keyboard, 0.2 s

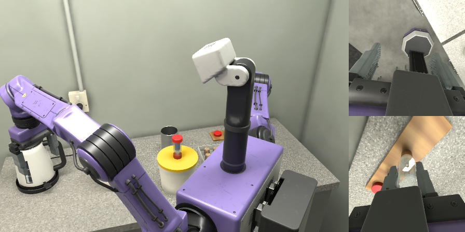R 359 885 1478, 0 100 0, 86 0 -51, 35. L -392 560 727, 0 100 0, 55 0 83, 94. Base. Camera 977, -1 50 86, 100 2 0

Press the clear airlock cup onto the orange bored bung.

R> r1 x10
